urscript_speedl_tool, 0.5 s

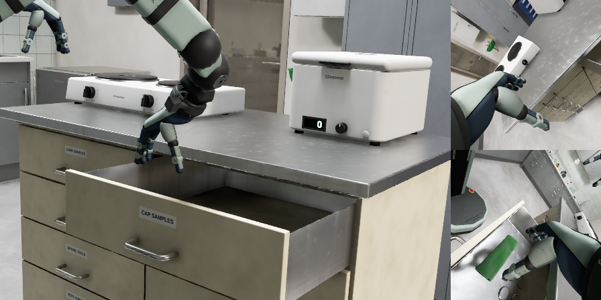R -109 236 1009, 0 100 -1, -79 1 61, 81, tips 13 -10 103, 17 89 104, 3 89 105, -11 90 102. L -381 50 1245, 0 100 0, -61 0 -79, 81, tips 13 10 103, 18 -89 104, 3 -89 105, -11 -90 102. Camera 388, 1 20 98, 100 -5 0

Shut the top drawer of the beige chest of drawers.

speedl(in_tool([0.034, -0.042, 0.000, 0.00, 0.00, 0.00]), a=5) # right
rq_move(0) # right
set_thumb([0.000, 0.000, 0.000]) # right
set_index([0.000, 0.000, 0.000]) # right
set_middle([0.000, 0.000, 0.000]) # right
set_ring([0.000, 0.000, 0.000]) # right
speedl(in_tool([0.000, 0.000, 0.000, 0.00, 0.00, 0.00]), a=5) # left
rq_move(0) # left
set_thumb([0.000, 0.000, 0.000]) # left
set_index([0.000, 0.000, 0.000]) # left
set_middle([0.000, 0.000, 0.000]) # left
set_ring([0.000, 0.000, 0.000]) # left
